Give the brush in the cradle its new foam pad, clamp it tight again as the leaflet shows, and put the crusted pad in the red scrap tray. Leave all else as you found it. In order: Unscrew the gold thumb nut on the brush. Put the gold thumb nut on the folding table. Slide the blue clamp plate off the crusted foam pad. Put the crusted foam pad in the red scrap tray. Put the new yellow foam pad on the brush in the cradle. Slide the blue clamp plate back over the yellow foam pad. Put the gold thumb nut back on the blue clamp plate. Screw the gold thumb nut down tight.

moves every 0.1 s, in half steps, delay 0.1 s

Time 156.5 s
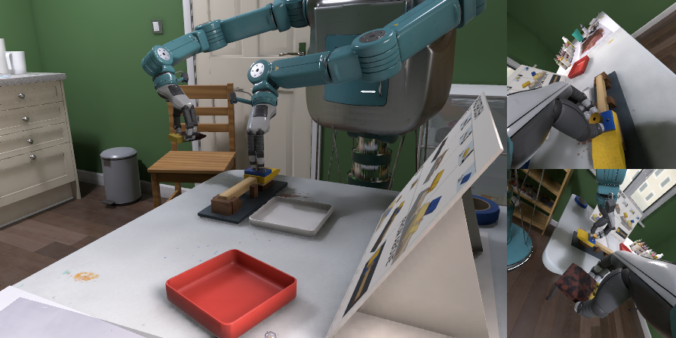C518 R445565527500600500560500420051t515513624i521578626m504578625e460499605 L496573484501600496513504599019t516470624i521435625m504437624e561513478

L502500501500538500500e527512470
L502500501500538500500e530520473
L500502500500536500500
L500500500500536500500t500486496
L502500501500536500500
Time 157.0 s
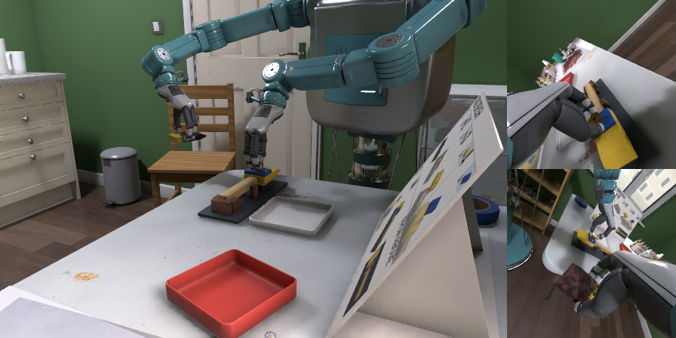C518 R446565527500600500560500420051t515513624i521578626m504578625e460499605 L496574484499600495545504589019t517470624i521435625m504437624e568515470

L502500501500538500500
L503500499500538500500
L503500499500538500500
L503500499502536501500
L501502498502536501500
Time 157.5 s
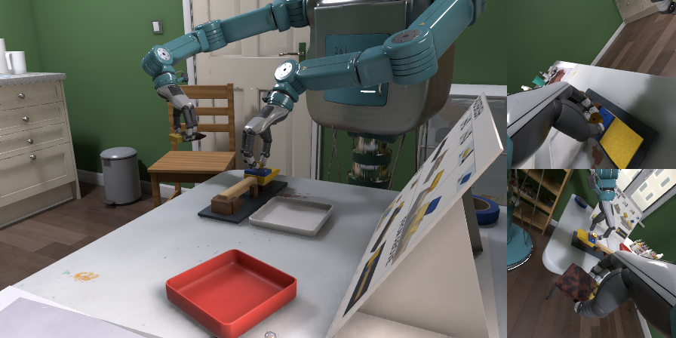C518 R445565527500600500560500420051t515513624i521578626m504578625e460499605 L496573484498600496572505569019t516470624i521435625m504437624e574513462

L501502498500536500500
L503500499500538500500
L503500499500538500500
L503500499500536500500e515480478
L502500501500536500500
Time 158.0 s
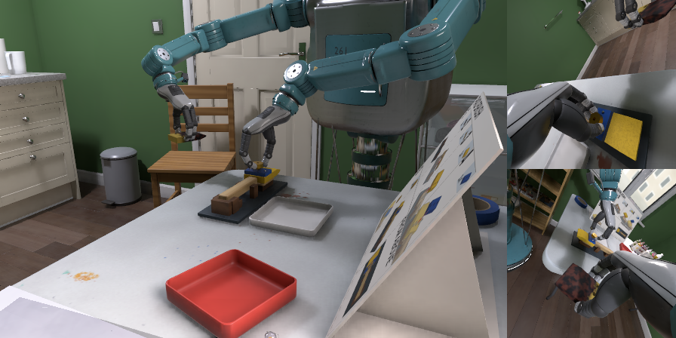C518 R445565527500600500560500420051t515513624i521578626m504578625e460499605 L496574484496600497591505541019t516470624i521435625m504437624e580510456

L501500498500538500500
L501500498502538501500
L501500498500536500500
L503502499501536498500
L503502499501538498500
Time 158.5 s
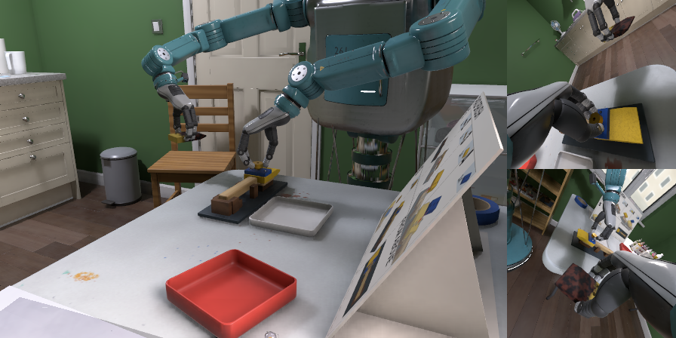C518 R445565527500600500560500420051t515513624i521578626m504578625e460499605 L496574484496600498599505509019t516470624i521435625m504437624e583505452

L503502499500538500500e496466490
L503502499500536500500
L501502498501536498500
L501502498501538498500
L503502499500538500500
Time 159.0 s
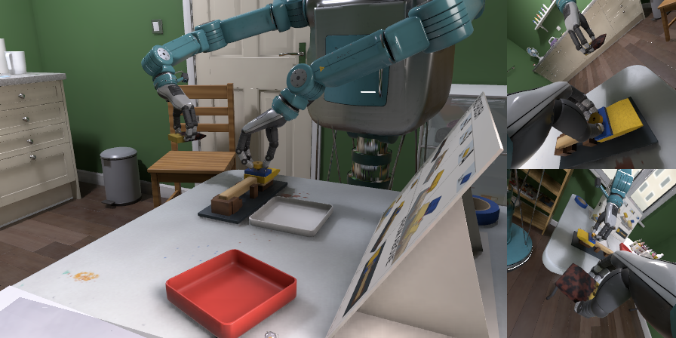C518 R445565527500600500560500420051t515513624i521578626m504578625e460500605 L496574484496600500598504479019t515470624i521435625m504436625e582497450

L501502498500536500500
L499502497500536500500
L499502497500538500500
L501502498500538500500
L501502498500538500500
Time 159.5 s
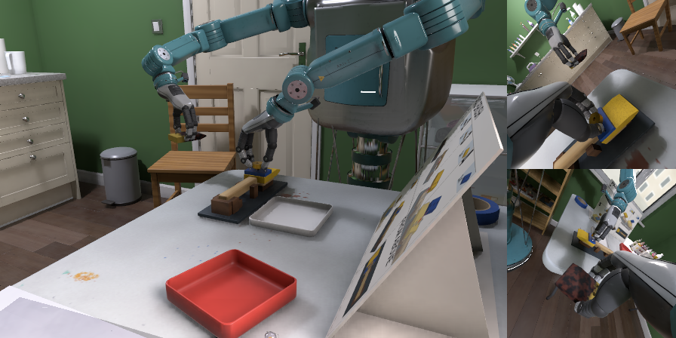C518 R446565527500600500560500420051t515513624i521578626m504578625e460500605 L496574484496600501583504445019t516470624i521435625m504437624e580496451

L501502498500538500500
L501502498500538500500
L501502498498538499500
L501502498498538499500e475510524
L501502498500538500500
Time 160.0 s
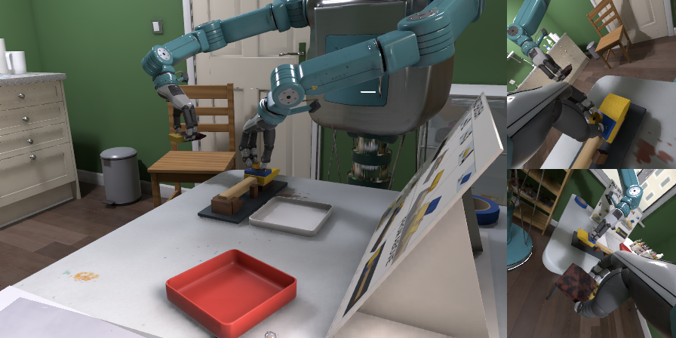C518 R446565527500600500560500420051t515513624i521578626m504578625e460500605 L496574483497600503560504420019t515470624i521435625m504436624e578504455

L501502498500538500500
L501502498500538500500
L501502498498538499500
L501502498498534499500
L501502498500532500500
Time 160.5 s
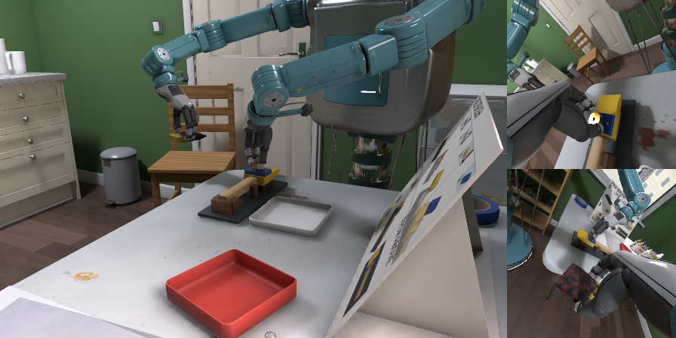C518 R445565527500600500560500420051t515513624i521578626m504578625e460499605 L496574483498600504530504405019t515470624i521435625m504436624e569506463

L498502499500526500500
L498500499498518499500
L500500500498512499500
hold
hold
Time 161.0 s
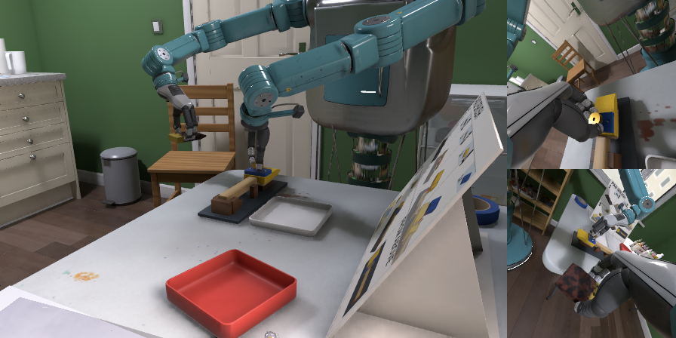C518 R445565527500600500560500420051t515513624i521578626m504578625e460499605 L496574483499600504512504401019t515470624i521435625m504436625e561505473

Lt501488496
Lt501486496m500504498
Lt501490497i500510497m500503498
Lt500496499i500503499m500501499
Lt500501500i500499500m500499500
Lt500501500i500498500m500498501
Lt500502500i500498500m500498501
Lt500502500i500498500m500497500
Lt500506500i500495500m500494500
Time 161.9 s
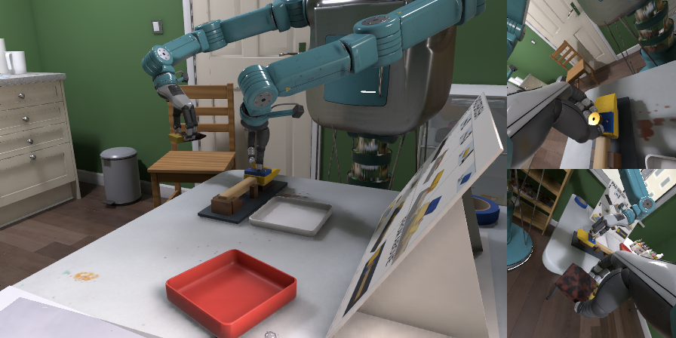C518 R446565527500600500560500420051t515513624i521578626m504578625e460499605 L496574483499600504512504401024t515472624i521432625m504434625e560505474

Lt500511500i500491500m500489500
hold
hold
Li500499500
hold
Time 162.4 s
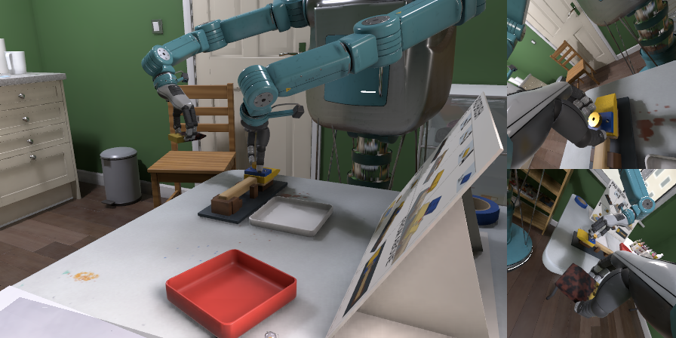C518 R446565527500600500560500420051t515513624i521578626m504578625e460499605 L496574483499600504512504401045t514483624i521423625m504423625e560505474

hold
L500500500500498500500
L500500500500494500500
L501500498498490499500
L501500498498488499500
L500498500496486498500
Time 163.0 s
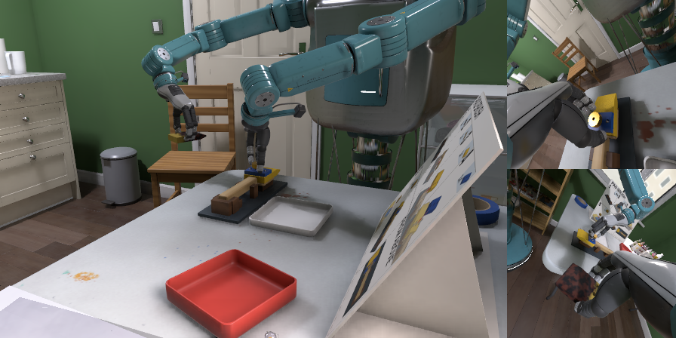C518 R446565527500600500560500420051t515513624i521578626m504578625e460499605 L496574483499600503517503402045t514483624i521423625m504423625e562505471

L499498502496484498500
L500498500498484499500e518492473
L500500500498486499500
L500500500498488499500
L500500500498486499500
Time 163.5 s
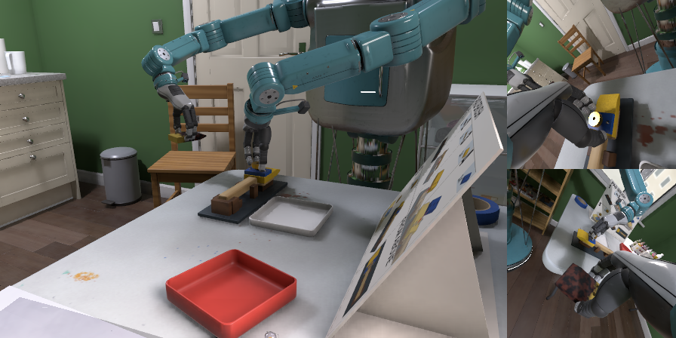C518 R446565527500600500560500420051t515513624i521578626m504578625e460500605 L496573483500600500530500405045t514483624i521423625m504423625e567504465

L500500500500464500500
L503500499500438500500
L503500499500426500500e552474446
L501500503500428500500
L500498504502436501500
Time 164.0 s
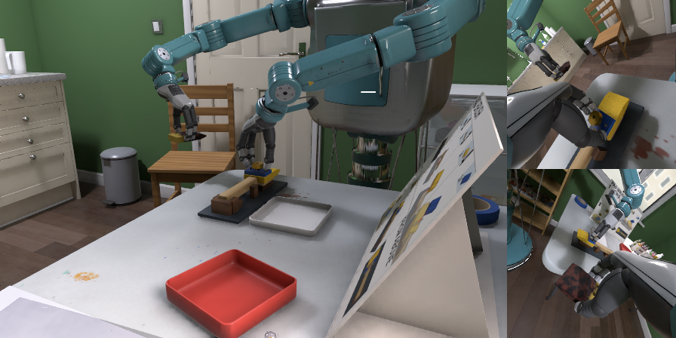C518 R446565527500600500560500420051t515513624i521578626m504578625e460500605 L496574483501600499569499427045t514483624i521423625m504423625e576502455

L501498503502444501500
L500500500502448501500
L501500503502450501500e497470497
L500500504502450501500e511508494
L499500502500448500500
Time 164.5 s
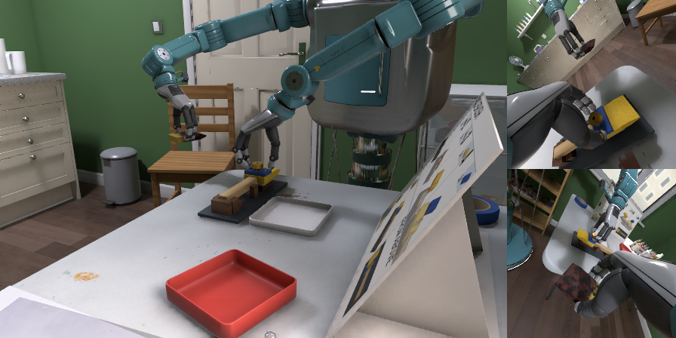C518 R445565527500600500560500420051t515513624i521578626m504578625e460499605 L497574484500600500595500468045t514483624i521423625m504423625e577490451

L497500501500440500500
L496500500500430500500
L496500498499426502500
L497500501499426502500
L497500501499428502500e475530531
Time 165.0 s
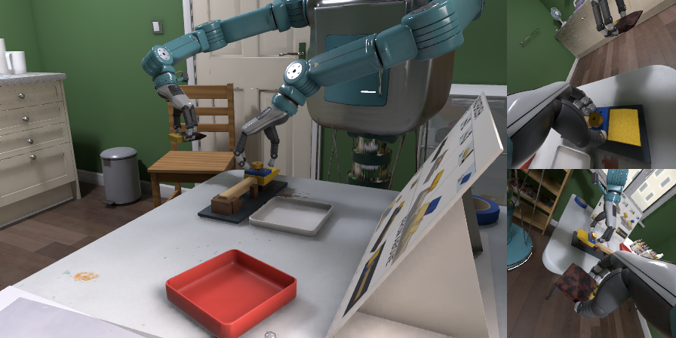C518 R446565527500600500560500420051t515513624i521578626m504578625e460499605 L496574484500600500597500526045t514483624i521423625m504423625e579501452

L498500504500428500500
L499500502498428499500
L497500501498428499500e459522548
L497500501500428500500
L497502501500428500500e464532561
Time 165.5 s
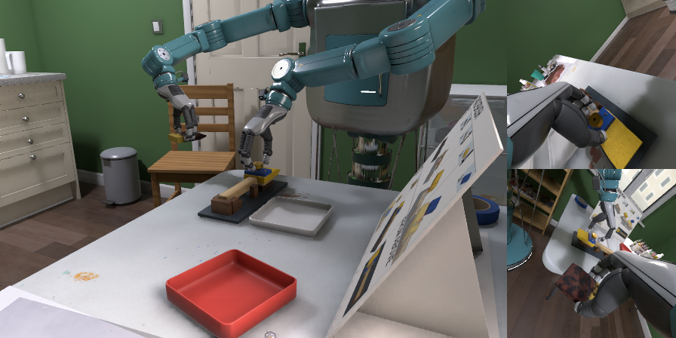C518 R446565527500600500560500420051t515513624i521578626m504578625e460499605 L496573484499600500561500579045t514483624i521423625m504423625e571508462

L499502502499428497500
L499500502499430497500
L499500502500436500500
L500500500500446500500e470500546
L499500497498460499500
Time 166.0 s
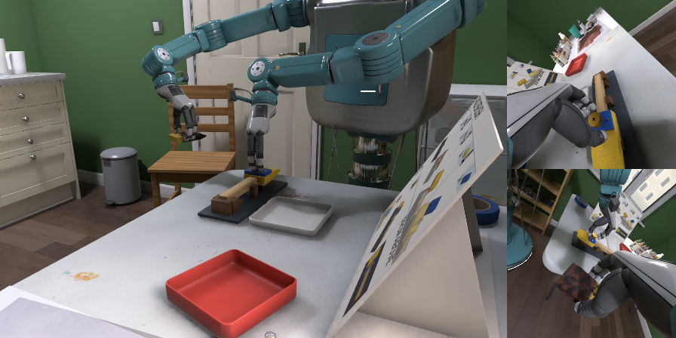C518 R445565527500600500560500420051t515513624i521578626m504578625e460499605 L495574484500600501504499600045t514483624i521423625m504423625e563514477

L498500499498474499500
hold
L500500500500496500500
hold
hold
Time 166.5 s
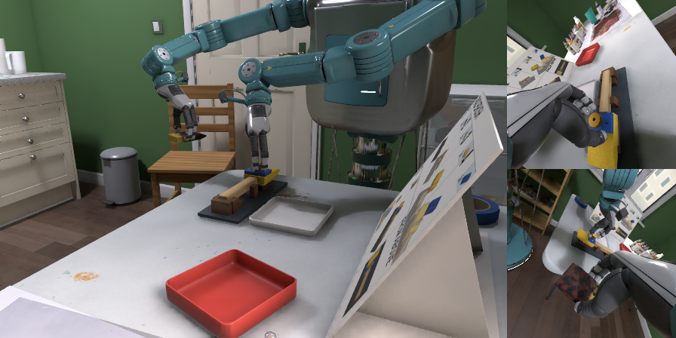C518 R446565527500600500560500420051t515513624i521578626m504578625e460499605 L495573484500600500487500599045t514483624i521423625m504423625e559513483

Lt501499500i500501500
Lt501493500i500507500m500506500
Lt501488500i500512500m500511500
Li500512500m500511500
Lt500492500i500506500m500505500
Lt500498500i500501499m500505500
